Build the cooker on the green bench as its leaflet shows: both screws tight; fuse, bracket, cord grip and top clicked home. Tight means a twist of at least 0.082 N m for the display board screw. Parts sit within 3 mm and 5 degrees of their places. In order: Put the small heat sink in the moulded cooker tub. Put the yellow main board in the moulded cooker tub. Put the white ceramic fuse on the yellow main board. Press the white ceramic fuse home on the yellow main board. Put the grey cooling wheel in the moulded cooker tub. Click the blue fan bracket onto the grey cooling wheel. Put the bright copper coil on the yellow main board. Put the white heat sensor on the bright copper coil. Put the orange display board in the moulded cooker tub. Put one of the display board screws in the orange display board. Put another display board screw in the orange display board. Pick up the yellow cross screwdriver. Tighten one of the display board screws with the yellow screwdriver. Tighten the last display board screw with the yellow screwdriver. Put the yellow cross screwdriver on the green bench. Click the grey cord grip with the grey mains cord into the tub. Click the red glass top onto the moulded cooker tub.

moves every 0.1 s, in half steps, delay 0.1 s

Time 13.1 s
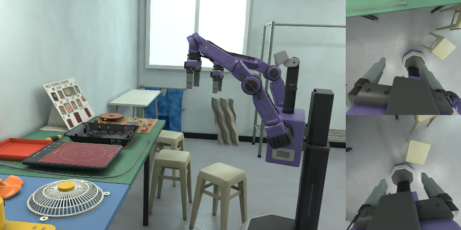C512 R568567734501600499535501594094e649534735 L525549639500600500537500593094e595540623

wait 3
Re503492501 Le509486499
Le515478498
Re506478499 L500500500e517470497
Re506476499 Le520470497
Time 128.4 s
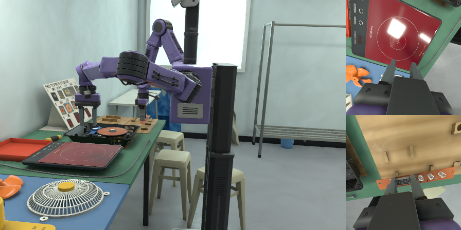C512 R456609712501600500508500600038e483476701 L416583567500600499600500507041e470516503

R411486428
R402496422
R400500418
R401500416
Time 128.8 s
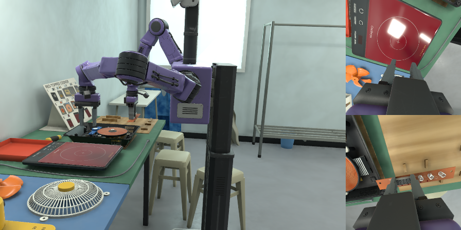C512 R440606699502600500508499600038e479476691 L416583567500600499600500507041e470516503

R402502414
R404504413
R402504414
R401502416
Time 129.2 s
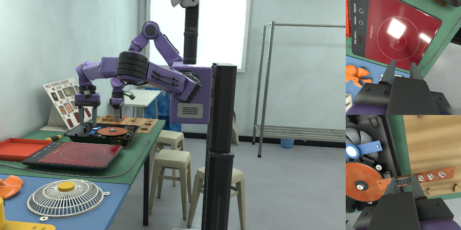C512 R422607684502600500508500600038e470481682 L416583567500600499600500507041e470516503

R398500419
R399500421
R399500421
R401502420
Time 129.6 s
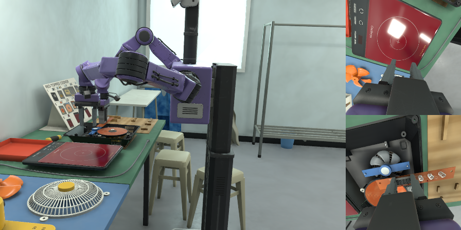C512 R404607669502600500508500600038e462488673 L416583567500600499600500507041e470516503

R403502419
R406504420
R415502428
R427502439
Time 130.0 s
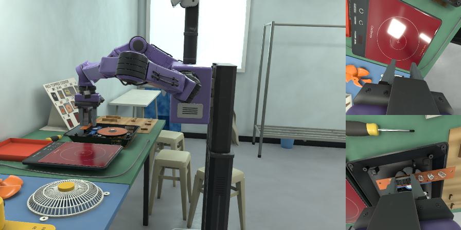C512 R387607655502600500508500600038e454500666 L416583567500600499600500507041e470516503

R449506459
R468514475
R484518489498500501500
R493518497
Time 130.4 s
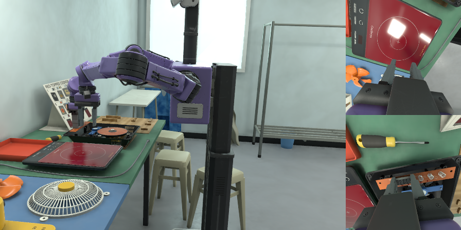C512 R378609647502600500508500600038e449510663 L416583567500600499600500507041e470516503

R498512501
hold
hold
hold
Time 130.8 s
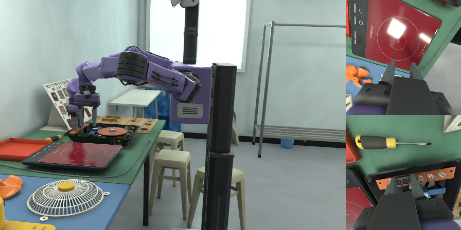C512 R378611647501600499508501600038e448513663 L416583567500600499600500507041e470516503

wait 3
R500502500
R500506500
R500510500502500499500
R500510500
R500510500
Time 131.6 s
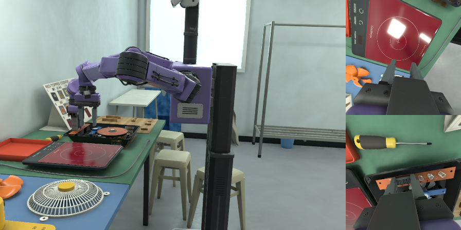C512 R378612647502600499508500600038e448513663 L416583567500600499600500507041e470516503

R500510500
R500508500
hold
hold
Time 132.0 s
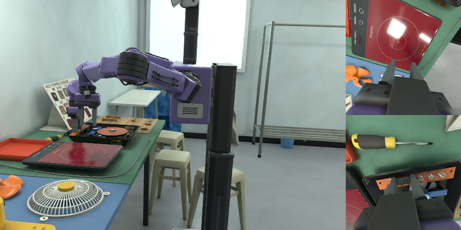C512 R378613647502600500508500600038e448515662 L416583567500600499600500507041e470516503

R501504502500500500514
R500506500500500500510
R500504500
hold
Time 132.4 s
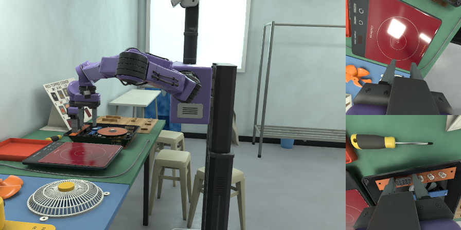C512 R378614647502600500508500600048e448515662 L416583567500600499600500507041e470516503

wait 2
R503482501500498500500
R506464506500496500500
R518456522500490500500
R532466544500484500500
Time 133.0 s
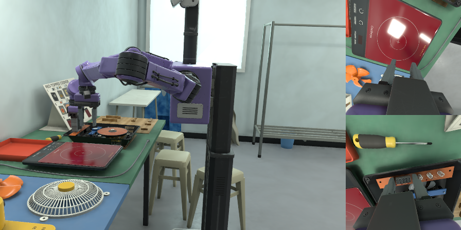C512 R378612647502600500507500600048e449512663 L416583567500600499600500507041e470516503

R550482570500474500500
R565494589500466500503
R573496603502460499500
R577496605502460499495
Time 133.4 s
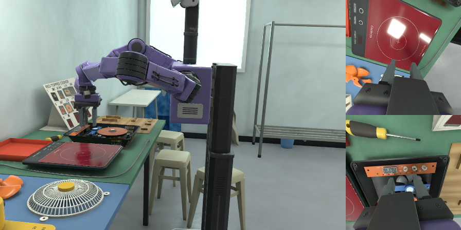C512 R386607658501600500492500600051e453501669 L416583567500600499600500507041e470516503

R579496604501460497500
R579496602499460498494
R577498603499458498500
R577498605502458499500
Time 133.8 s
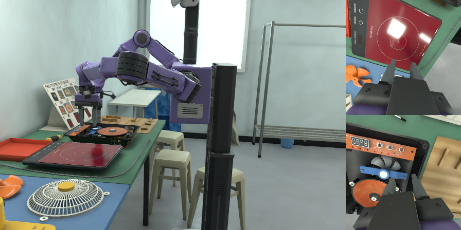C512 R400606677501600500467500595045e459491682 L416583567500600499600500507041e470516503

R578500607502458499500
R578500607502460499500
R580502606501460497503
R580502606501460497496
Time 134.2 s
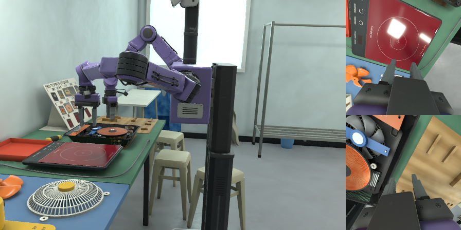C512 R414606696501600500444500583045e468485697 L416583567500600499600500507041e470516503

R580502606502460499500
R578502607500460500500
R577502605502460499500e575502580
R579502604502460499500e580508575
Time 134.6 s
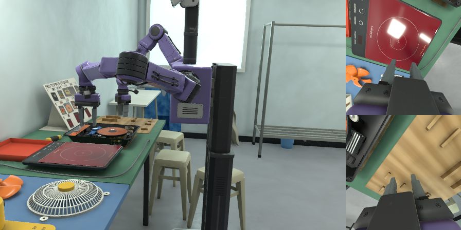C512 R428606714501600500425500566041e479483711 L416583567500600499600500507041e470516503

R579502604502460499500e573506558
R579500604502460499497e563500537
R577498603502460499507e550496521
R576496601502460499500e540492508
